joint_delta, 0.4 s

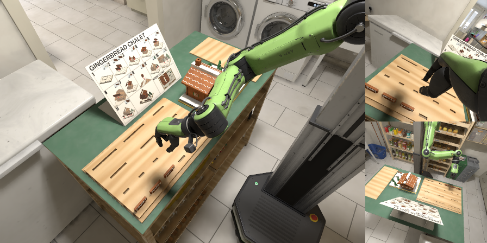R joints -3 45 110 -101 97, 414 -485 207, 16 -12 -98, 1 -99 12, 7, tips 15 31 125, 16 63 126, 6 44 74, -10 40 66. Torso joints 895. Base. Camera 700 -200 836, -50 -37 -78, -59 81 -1

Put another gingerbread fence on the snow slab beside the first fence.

R496503504500504501t500500500i500500500m500500500r500500500 B566500501
